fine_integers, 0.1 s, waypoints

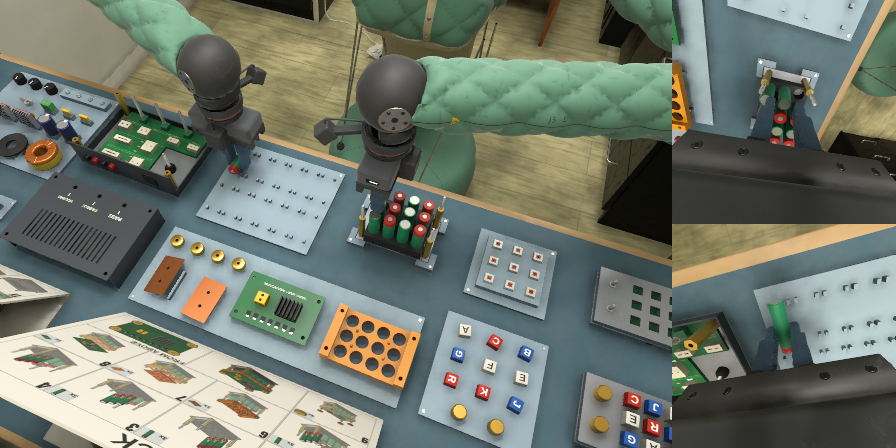R 699 -154 20, 0 1 -100, -1 100 1, 17. L 723 121 86, 1 0 -100, -100 0 -1, 24. Base. Camera 1134 222 698, -47 -21 -86, -38 93 -1
69915,-15433,2045,-92,31413,177,1682,72322,12099,8550,-22218,22110,-44,2373,0,0,0

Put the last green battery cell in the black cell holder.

69855,-15403,3947,-4,31516,271,0,72255,12032,9638,-22226,22283,-24,2373,-38,-11,-8
